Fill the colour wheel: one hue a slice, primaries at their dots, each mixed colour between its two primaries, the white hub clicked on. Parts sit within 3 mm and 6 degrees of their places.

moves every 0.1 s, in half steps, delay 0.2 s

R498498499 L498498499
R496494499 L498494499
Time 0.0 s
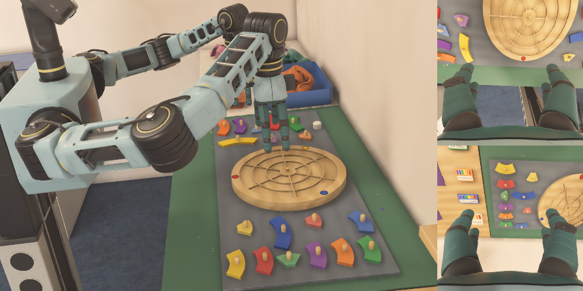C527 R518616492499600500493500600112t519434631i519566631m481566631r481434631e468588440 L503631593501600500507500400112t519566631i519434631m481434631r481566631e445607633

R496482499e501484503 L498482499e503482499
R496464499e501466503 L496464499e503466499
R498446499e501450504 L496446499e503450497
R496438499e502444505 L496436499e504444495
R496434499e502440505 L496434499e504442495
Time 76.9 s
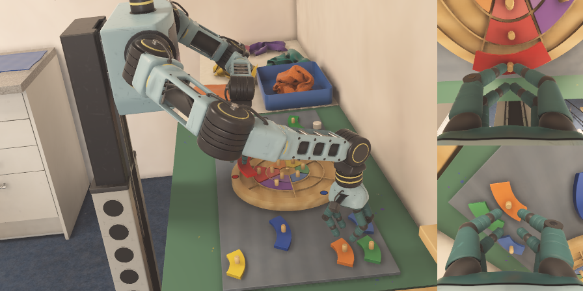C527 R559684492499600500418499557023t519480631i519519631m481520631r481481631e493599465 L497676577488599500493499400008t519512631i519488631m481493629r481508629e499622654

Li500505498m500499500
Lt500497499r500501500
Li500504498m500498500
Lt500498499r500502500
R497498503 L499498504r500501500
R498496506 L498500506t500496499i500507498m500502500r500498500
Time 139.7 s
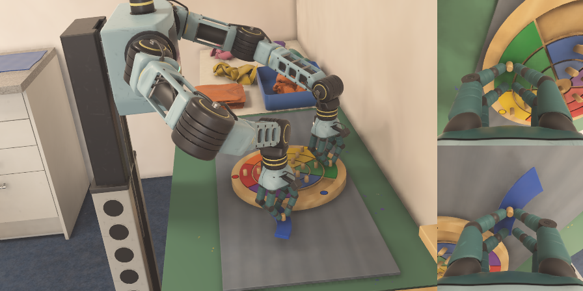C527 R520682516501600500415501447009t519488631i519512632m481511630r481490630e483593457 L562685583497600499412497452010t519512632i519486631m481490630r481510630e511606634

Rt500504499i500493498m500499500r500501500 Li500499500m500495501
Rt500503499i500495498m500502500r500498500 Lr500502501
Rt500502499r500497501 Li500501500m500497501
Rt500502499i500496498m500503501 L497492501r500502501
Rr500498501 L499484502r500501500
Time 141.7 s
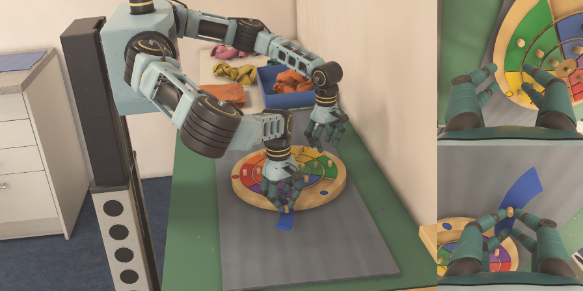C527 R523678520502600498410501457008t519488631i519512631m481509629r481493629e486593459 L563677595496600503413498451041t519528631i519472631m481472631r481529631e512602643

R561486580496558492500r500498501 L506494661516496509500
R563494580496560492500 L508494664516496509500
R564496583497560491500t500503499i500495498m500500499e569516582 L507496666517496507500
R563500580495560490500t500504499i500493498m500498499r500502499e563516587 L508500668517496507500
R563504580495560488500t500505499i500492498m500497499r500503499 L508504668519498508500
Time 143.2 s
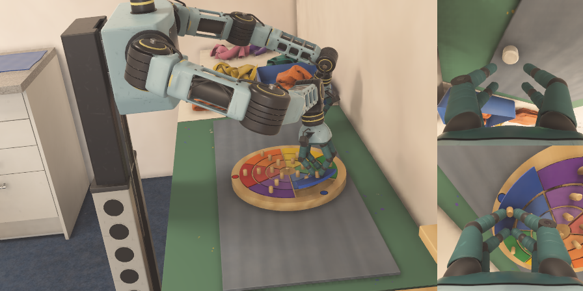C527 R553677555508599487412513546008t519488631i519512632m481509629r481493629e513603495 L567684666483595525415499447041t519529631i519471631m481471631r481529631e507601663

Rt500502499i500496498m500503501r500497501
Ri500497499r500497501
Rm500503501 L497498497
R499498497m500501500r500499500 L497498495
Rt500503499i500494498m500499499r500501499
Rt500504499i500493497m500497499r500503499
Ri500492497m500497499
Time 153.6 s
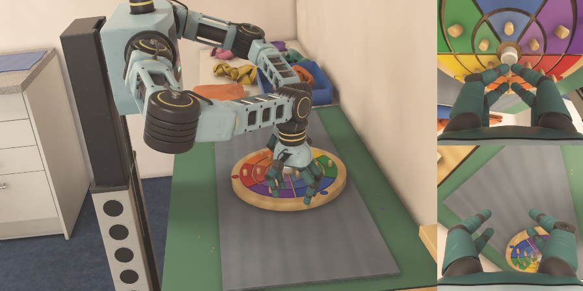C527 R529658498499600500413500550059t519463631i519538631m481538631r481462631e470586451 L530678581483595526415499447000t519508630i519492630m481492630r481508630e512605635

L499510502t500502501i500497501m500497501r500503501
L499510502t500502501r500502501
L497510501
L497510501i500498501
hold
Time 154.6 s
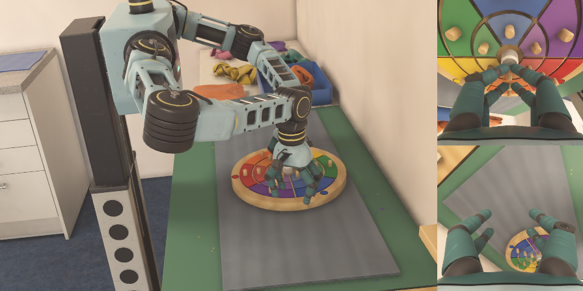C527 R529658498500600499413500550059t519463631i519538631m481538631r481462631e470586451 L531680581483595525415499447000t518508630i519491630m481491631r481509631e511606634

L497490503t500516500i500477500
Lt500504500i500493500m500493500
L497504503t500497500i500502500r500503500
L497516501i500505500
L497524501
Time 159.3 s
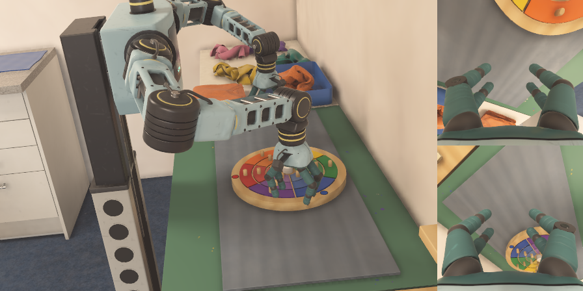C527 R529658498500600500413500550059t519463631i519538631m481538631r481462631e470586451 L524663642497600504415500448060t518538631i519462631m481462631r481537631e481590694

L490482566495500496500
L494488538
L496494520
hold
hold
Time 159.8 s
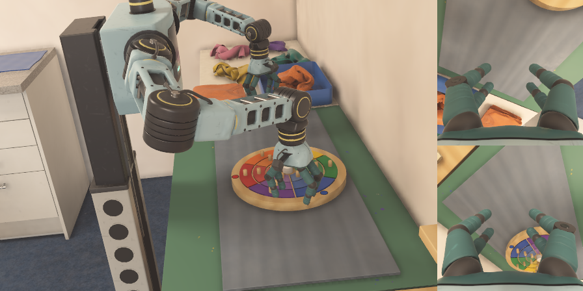C527 R529658498499600499413500550059t519463631i519538631m481538631r481462631e470586451 L522658657501600499415500448060t518538631i519462631m481462631r481537631e463585702

hold
hold
hold
hold
L499500497
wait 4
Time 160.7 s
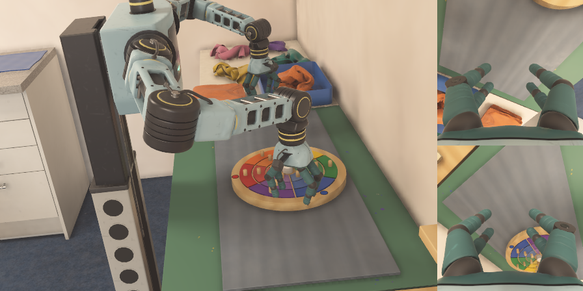C527 R529658498500600499413500550059t519463631i519538631m481538631r481462631e470586451 L522658658501600499415500448060t518538631i519462631m481462631r481537631e462585702

L498498499
hold
hold
hold
hold
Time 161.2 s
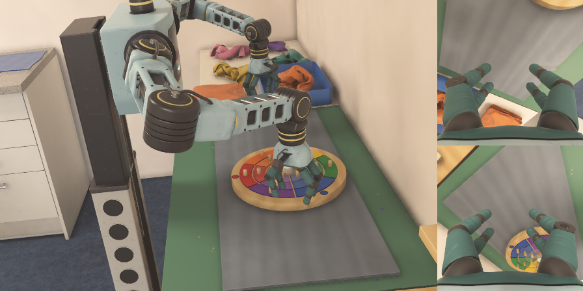C527 R529658498500600499413500550059t519463631i519538631m481538631r481462631e470586451 L522658657501600499415500448060t518538631i519462631m481462631r481537631e462585702

hold
hold
hold
hold
hold
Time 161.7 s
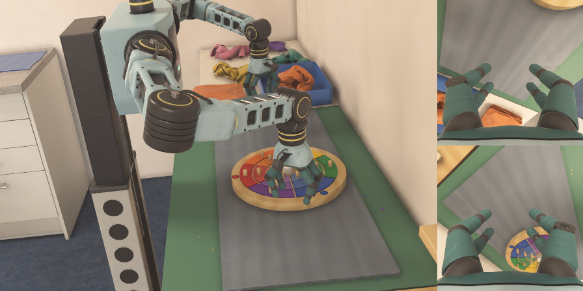C527 R529658498499600499413500550059t519463631i519538631m481538631r481462631e470586451 L522658657501600499415500448060t518538631i519462631m481462631r481537631e462585702

done
